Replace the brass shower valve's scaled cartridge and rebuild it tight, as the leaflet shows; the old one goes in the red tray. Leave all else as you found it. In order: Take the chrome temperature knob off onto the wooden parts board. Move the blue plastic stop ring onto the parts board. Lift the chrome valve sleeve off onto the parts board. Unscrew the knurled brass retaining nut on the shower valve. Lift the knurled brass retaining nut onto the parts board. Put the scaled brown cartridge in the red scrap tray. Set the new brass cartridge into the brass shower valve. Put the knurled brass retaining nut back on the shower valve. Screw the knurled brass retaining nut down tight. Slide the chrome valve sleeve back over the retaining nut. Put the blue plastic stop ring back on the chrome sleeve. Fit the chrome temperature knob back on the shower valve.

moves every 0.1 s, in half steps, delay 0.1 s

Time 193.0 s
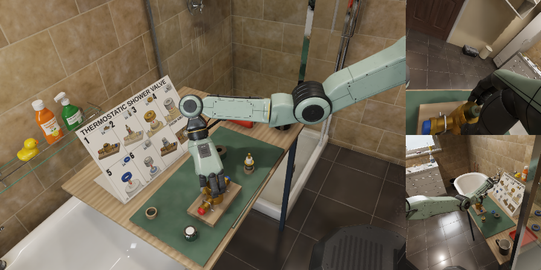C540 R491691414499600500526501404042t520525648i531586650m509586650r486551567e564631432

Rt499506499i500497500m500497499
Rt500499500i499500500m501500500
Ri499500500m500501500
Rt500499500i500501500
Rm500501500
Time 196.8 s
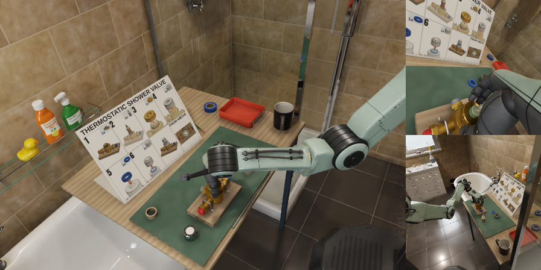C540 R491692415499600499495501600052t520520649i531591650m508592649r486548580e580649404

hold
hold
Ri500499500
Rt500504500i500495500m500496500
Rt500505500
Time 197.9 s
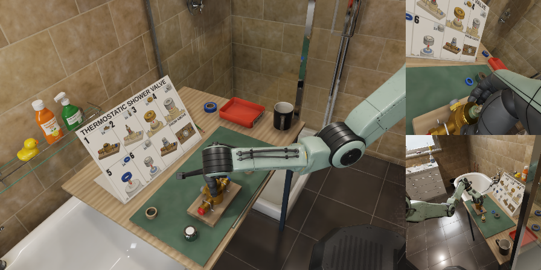C540 R491691415500600499501501600044t520523648i531586650m508587649r486548579e578646404

Rt501519497i499490498m499492498r500500496
Ri499489498m500491498r500500496
Rr500500497
Rt501518496r500501497
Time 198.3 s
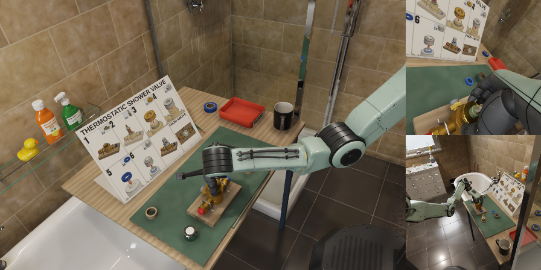C540 R491691415500600499500501600041t519525649i531585650m508586649r486548574e578646404

Rr500501497
R500500500500492500500
R500500500500480500500r500501497
R500500500500464500500
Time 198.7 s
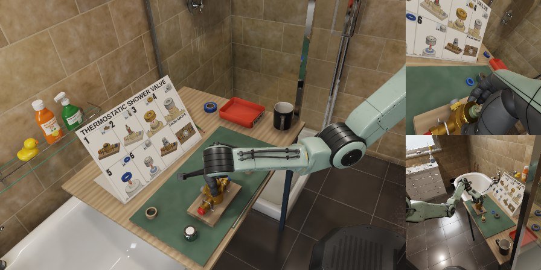C540 R491691415500600499496501600041t519525649i531585650m508586649r486549571e578647404

R500500500500448500500
R502500501500434500500r500502498
R502500501500424500500
R502500501500420500500
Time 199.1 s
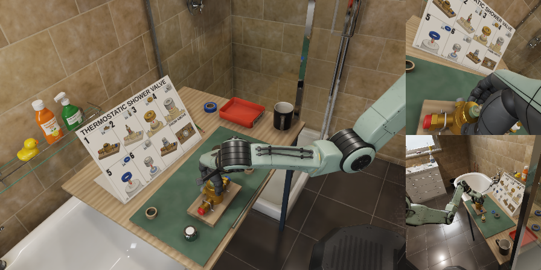C540 R490691415501600500454501589041t520525649i531585650m508586649r486551568e587655407

R502500501499422502500
R500500500498424501500
R500498500498426499500
R500498500498428501500
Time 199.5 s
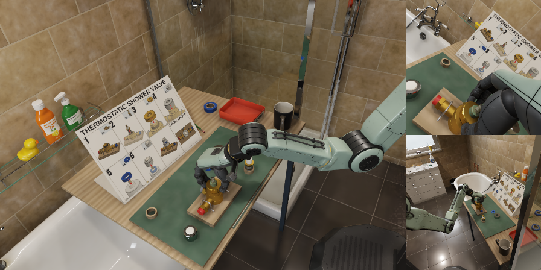C540 R490691415501600500412501547041t520525649i531585650m508586649r486552567e598663414

R500498500498428501500
R502498501498428499500
R500498500498428499500
R500498500498430499500
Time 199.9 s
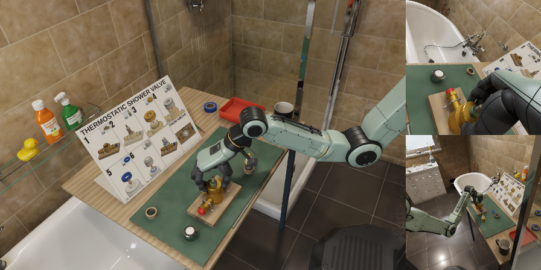C540 R490691414501600501400501493041t520525649i531585650m508586649r486552567e601665420

R500498500498430499500
R500498500498428499500
R500498500498426499500
R500496500498424499500
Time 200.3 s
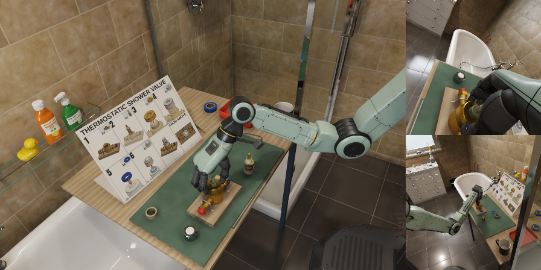C540 R490691414500600502418501442041t520525649i531585650m508586649r486552567e595662426

R500496500499422498500
R500496500499420498500
R500496500499424498500
R500496500499428498500
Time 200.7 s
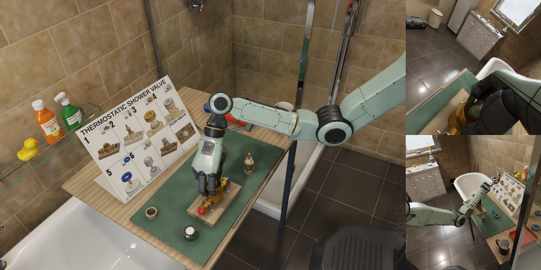C540 R491691414499600502466501406041t520525649i531585650m508586649r486552567e582652431

R500496500499432498500
R500496500499436498500
R500496500501448498500
R500496500501466498500
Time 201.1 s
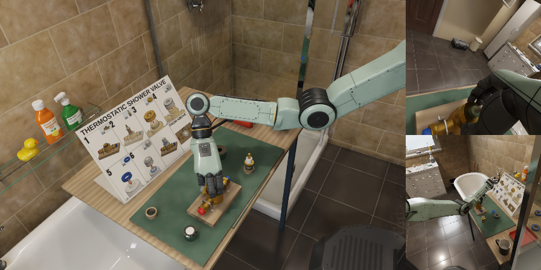C540 R491691414499600500515501401041t520525649i531585650m508586649r486552567e568637433

R500496500501482498500
hold
R500496500501498498500
hold
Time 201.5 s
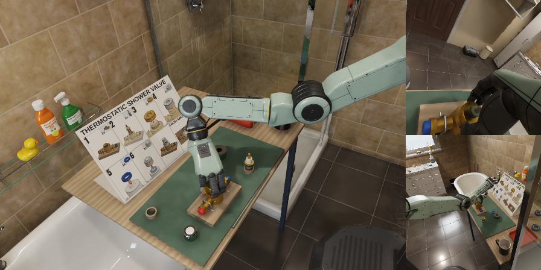C540 R491691414499600501527501404041t520525649i531585650m508586649r486552567e563630432

hold
Rt500518496i499490498
Rt500508499i499495499m500496499
Rt500499500i499500500m500500501
Ri500501500m500501500
hold
Rt500500499i500501500m500501499
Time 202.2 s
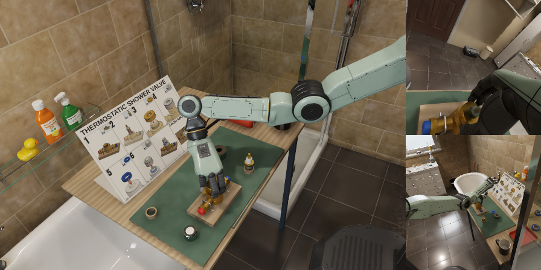C540 R491691414500600501527501404045t520523649i531587650m508587650r486552567e563629432

Rt500499500i500501500m500502500
Rt500496500i500504500m500504500
hold
Rt500498500i500503500r500499503
Rr500497507
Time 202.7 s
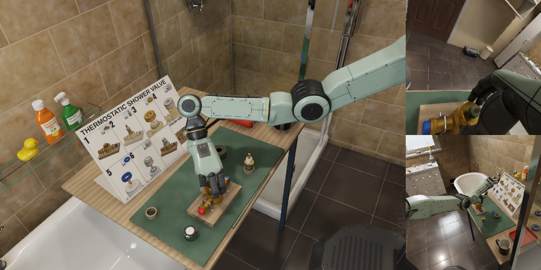C540 R491691414500600501527501404052t520520649i531591650m509591650r486552567e563629432

R500500500500508500500t500501500r500497508
R500500500500520500500r500498508
R502500501500536500500t499501500
R502500501500550500500r500500503
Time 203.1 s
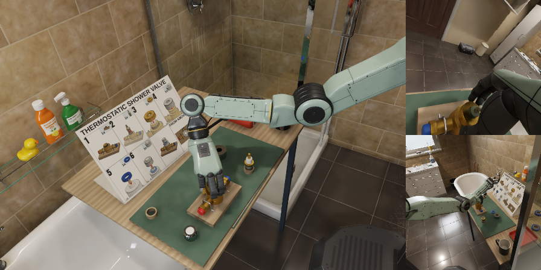C540 R491691414500600501516501401052t520520649i531591650m509591650r486548577e565632432

R502502501500560500500r500500502
R500502500499566502500
R500500500499570502500
R502500501500574500500
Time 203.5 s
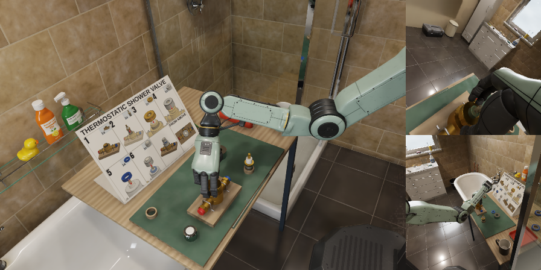C540 R491691414500600501469501405052t519521648i531591650m509592650r486548580e577647432

R501502498500576500500
R501502498500578500500
R500502500499576502500
R500502500501574502500
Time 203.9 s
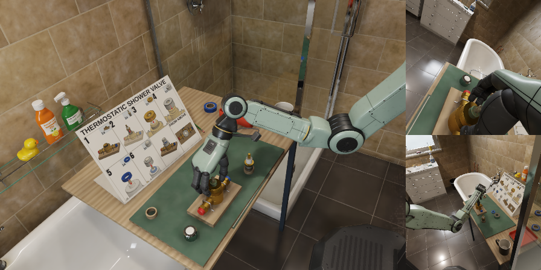C540 R490691414501600500421501438052t519521648i531591650m508592650r486548580e591659429

R500502500502572501500
R500500500502572501500
R498500499502570501500
R501502498502570499500
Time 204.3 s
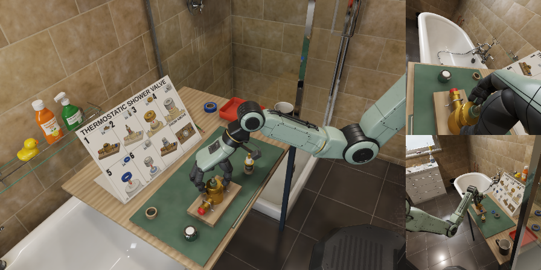C540 R490691414501600499401501490052t519521648i531591650m508592650r486548580e600665423

R501502498502570499500
R500502500502570501500
R498500499502572501500
R499500498502574499500
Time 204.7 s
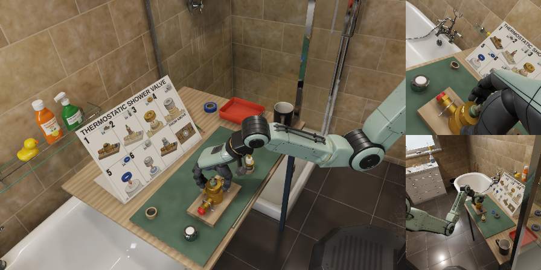C540 R490691415500600499410501543052t519521648i531591650m508592650r486548580e601665416

R499502498503576497500
R498500499503578497500
R500500500502578499500
R500500500502576499500
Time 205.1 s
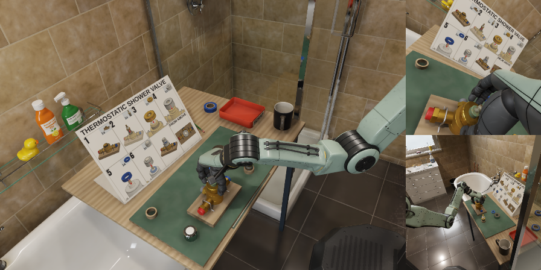C540 R490691415500600499449501586052t519521648i531591650m508592650r486548580e592659409

R501500498501570496500
R500498500501556496500
R500498500501538498500
R500498500501522498500
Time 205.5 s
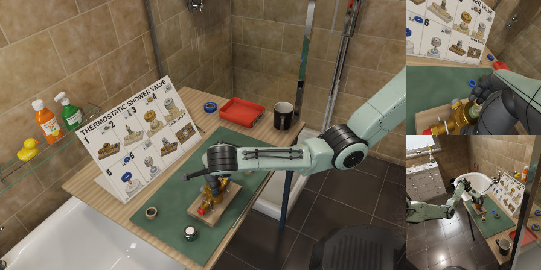C540 R490691415500600499495501600052t519521648i531591650m508592650r486548580e580649404

hold
hold
hold
Rt500502500i500497500m500498500
Rt500505500i500494500m500495500
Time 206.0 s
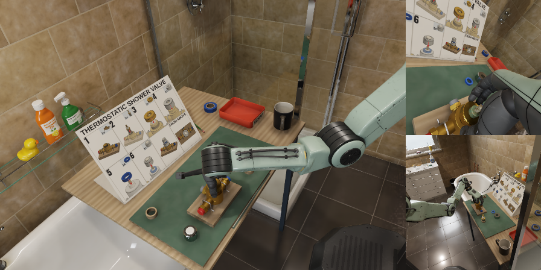C540 R491691415500600499501501600052t519521648i531591650m508592650r486548580e577646404

hold
Rt500504500i500494500m500495500
Rt501500500i499498500m500499500
Rt501508499i499495499m500497499r500500498
Rt501515497i499492498m499494498r500500496
Rt501520496i499490497m499492497
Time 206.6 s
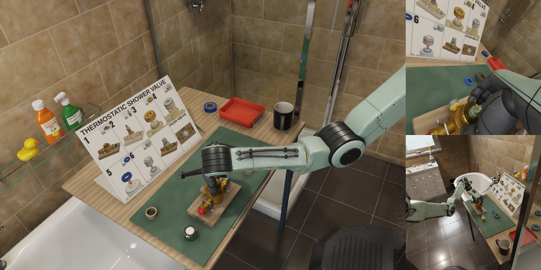C540 R491691415501600499501501600044t520524649i531586650m508587650r486548579e577646404

Ri499491498r500500496
Rt502519496i499489498m500491498r500500497
Rr500500497
Rr500501497
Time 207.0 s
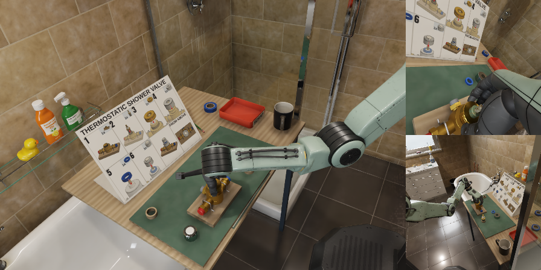C540 R491691415501600499501501600041t519525648i531585650m508586649r486548574e577646404

hold
R500500500500498500500t501519496r500501497
R500500500500488500500
R500500500499474502500r500501497
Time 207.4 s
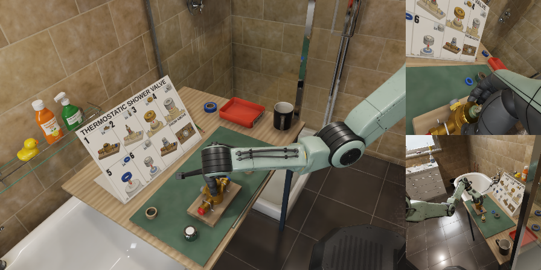C540 R491691415501600499500501600041t519525648i531585650m508586650r486549571e577646404

R500500500499456502500
R502500501500442500500
R500500500500430500500r500502499
R500500500500422500500
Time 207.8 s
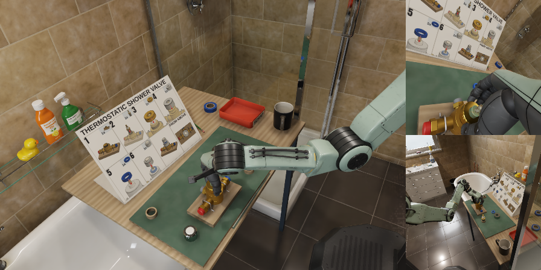C540 R490691415501600499469501595041t519525648i531585650m508586650r486550568e585654406

R502498501499420502500
R502498501499422502500
R500498500498424499500
R500498500498428499500
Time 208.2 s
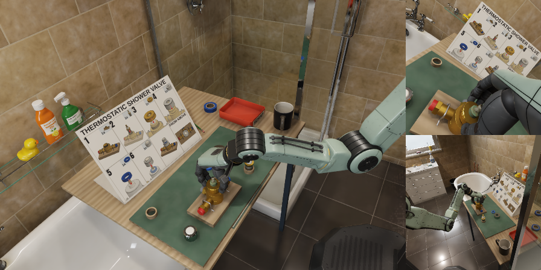C540 R490691415501600500421500561041t519525648i531585650m508586650r486552567e597663413

R502498501498428501500
R502498501498428501500
R500498500498430499500
R500498500498430499500
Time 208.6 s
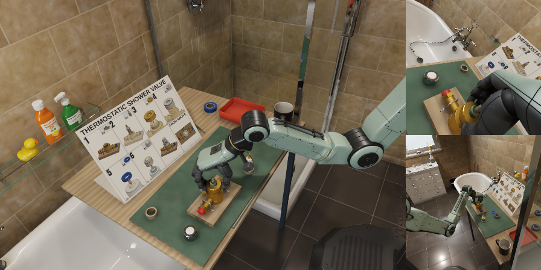C540 R490691414501600501400501509041t519525648i531585650m508586650r486552567e601665419

R500498500498428499500
R500498500498428499500
R500498500498428499500
R500498500498426499500
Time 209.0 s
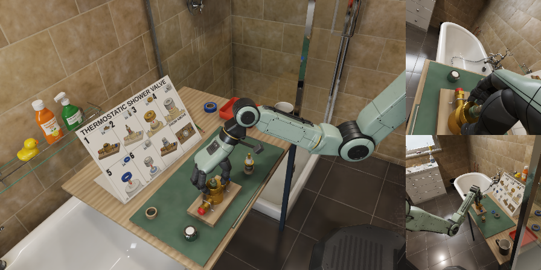C540 R490691414500600502410501456041t519525648i531585650m508586650r486552567e597663425

R500496500499424498500
R500496500499420498500
R500496500499420498500
R500496500499426498500
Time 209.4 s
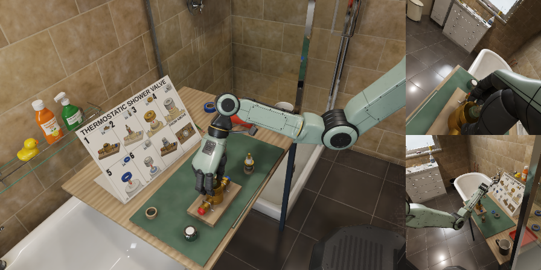C540 R491691414499600501450501413041t519525648i531585650m508586650r486552567e585654431

R500496500499430498500
R500496500501434498500
R500496500501440498500
R500496500501456498500
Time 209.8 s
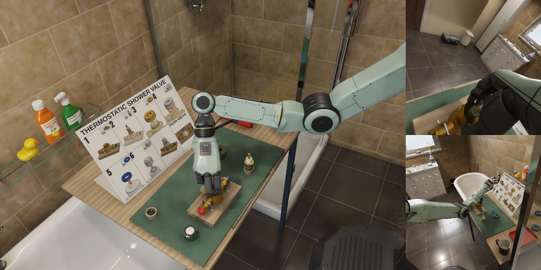C540 R491691414499600501503501400041t520525648i531585650m508586650r486552567e570639433

R500496500501472498500
R500496500501486498500
hold
hold
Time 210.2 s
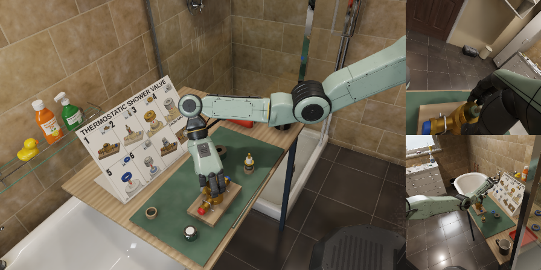C540 R491691414500600500526501404041t520525648i531585650m508586650r486552567e563630432

Rt500515497i498492498m500494498
Rt500505499i499497499m500498499
Rt500499500i500501500m500501500
hold
Rt500499500i500501500m500501500
hold
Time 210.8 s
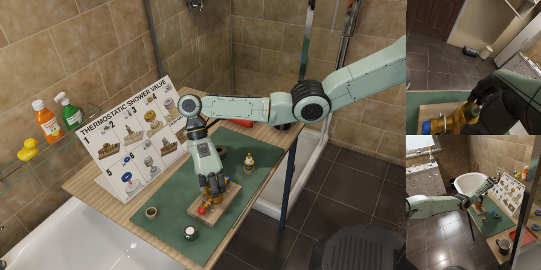C540 R491690414500600501526501404045t520523649i531587650m508587650r486552567e563629432

Rt500497500i500503500m500503500
Rt500496500i500504500m500504500
Rr500500501
Rt500499500i500503500r500498505
R500500500500502500500t500501500i500501500r500499506
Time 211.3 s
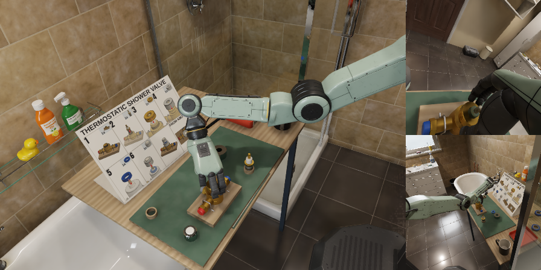C540 R491690414500600501526501404053t520519649i531591650m508591650r486552568e563629432

R500500500500512500500r500499506
R502500501500526500500r500499506
R502500501500542500500r500498505
R500500500500556500500r500498504
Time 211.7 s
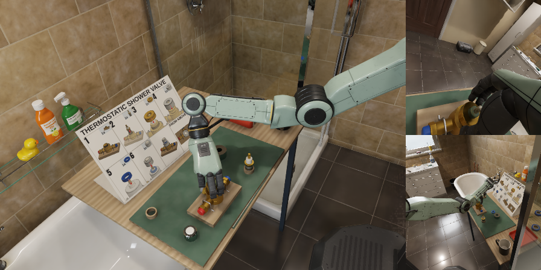C540 R491690414500600501512501401053t520520649i531592650m508592650r486550576e566634433

R500502500499566502500r500499503
R502502501499570502500
R502500501500572500500
R500500500500576500500
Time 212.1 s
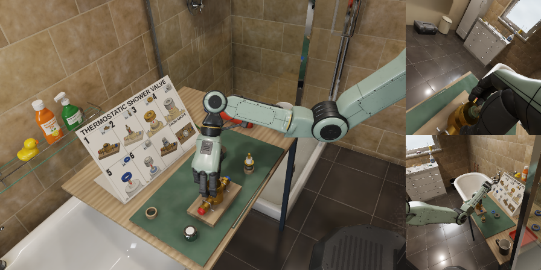C540 R491690414500600501462501408052t520520649i531592650m508592650r486548580e579649432

R501502498500578500500
R500502500500576500500
R500502500501574502500
R500502500502572501500
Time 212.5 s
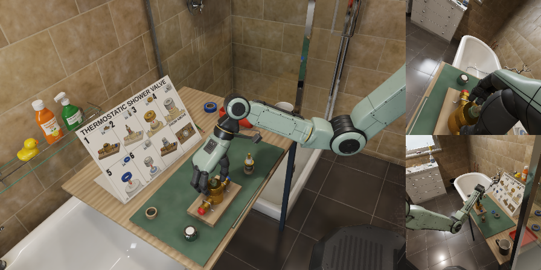C540 R490690414501600500417501445052t520520649i531592650m508592650r486548580e592660428

R500502500502572501500
R500502500502572501500
R500500500502570501500
R498500499502570501500
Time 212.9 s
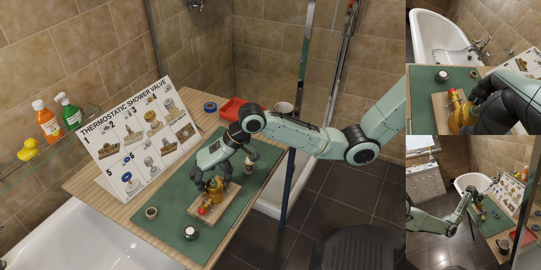C540 R490691414501600499400501497052t520520649i531592650m508592650r486548580e600665422

R499502498502570499500
R501504498502570499500
R500502500502572499500
R500500500502574499500
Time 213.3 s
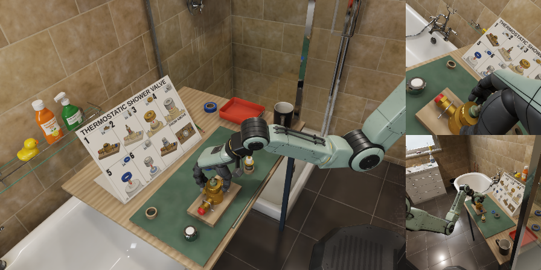C540 R490691415500600499413501550052t520520649i531592650m508592650r486548580e600664416

R498500499502576499500
R499502498502578499500
R501500498503578497500
R500500500501574496500
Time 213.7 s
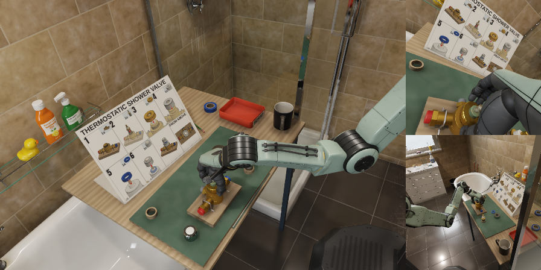C540 R490691415499600499456501590052t520520649i531592650m508592650r486548580e591658409

R500498500501566498500
R500498500501546498500
R500498500501528498500
R502500501501514498500
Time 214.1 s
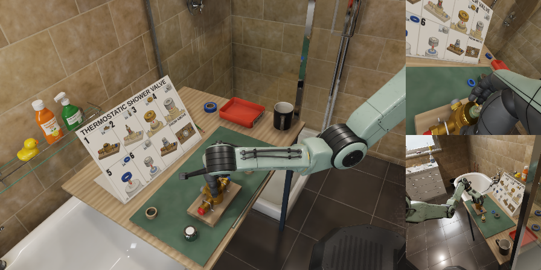C540 R491691415500600499497501600052t520520649i531592650m508592650r486548580e579648404

hold
hold
Ri499498500m500499500
Rt500504500i499495500m500496500
Rt500505500i500494500m500495500
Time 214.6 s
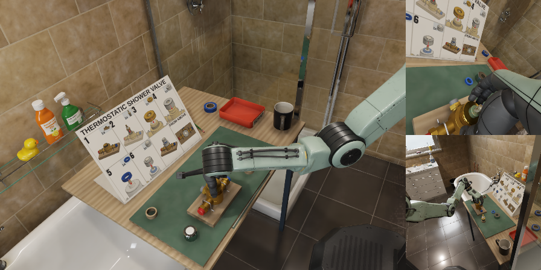C540 R491691415500600499501501600052t520521649i531591650m508591650r486548580e577646404

Ri500494500m500495500
Rt500499500i500494500m500495500
Rt499500500i500498500m500499500
Rt500508499i500495499m500497499r500500498
Rt501517497i499493498m500494498r500500496
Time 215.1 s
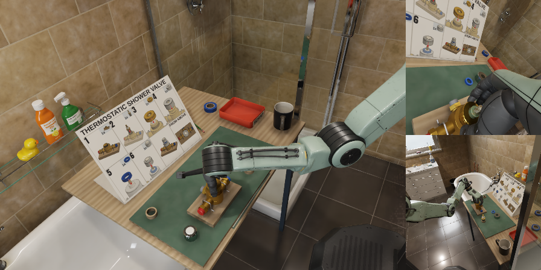C540 R491691415500600499501501600045t520522649i531586651m508586650r486548580e577646404

Rt502521496i499490497m500492497
Rr500500496
Rt502520496i499488497m500490497r500500497
Rr500500497
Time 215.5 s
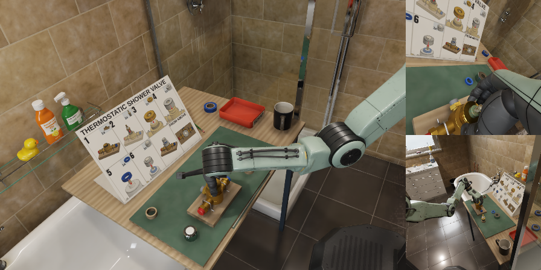C540 R491691415500600499501501600041t520525648i531585650m508585650r486549575e577646404

Ri498489498r500501497
hold
R500498500500494500500m500491498r500501497
R500498500500482500500
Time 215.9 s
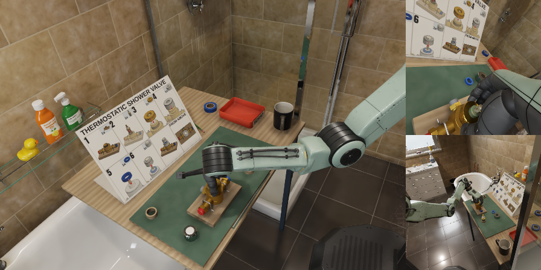C540 R491691415500600499500501600041t520525649i531585650m508585650r486549571e577646404

R500498500500466500500r500501497
R500498500500448500500
R500498500500434500500
R500498500499424502500r500501499
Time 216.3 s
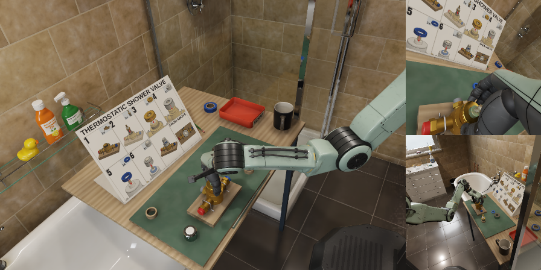C540 R491691415501600499469501595041t520525649i531585650m508585650r486551568e584652406

R500498500499422502500
R501498498499422502500
R501498498499422502500
R501498498499424502500
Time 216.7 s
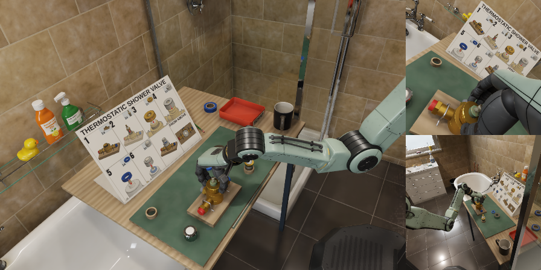C540 R490691415501600500421501561041t520525649i531585650m508585650r486551567e596662412

R500498500500428500500
R500498500500430500500
R500498500498430499500
R500498500498430499500
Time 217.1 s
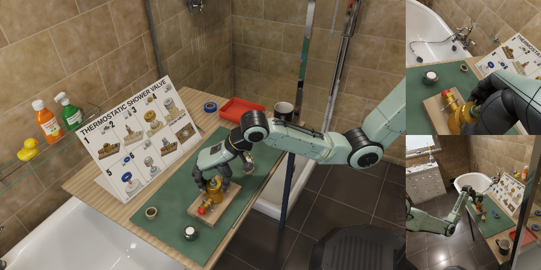C540 R490691414501600501400501509041t520525649i531585650m508585650r486551567e601665418

R500498500498428501500
R502498499498428501500
R502498499498428499500
R500496500501428498500
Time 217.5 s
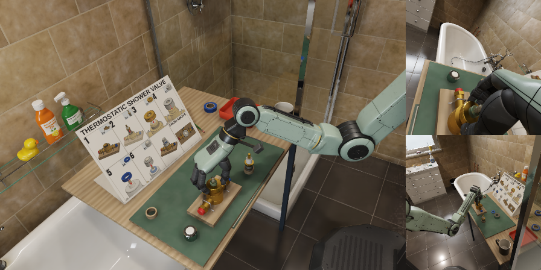C540 R490691414500600501410501456041t520525649i531585650m508585650r486551567e598663425

R500496500500426500500
R502498501498422499500
R502500501499420498500
R500500500499424498500
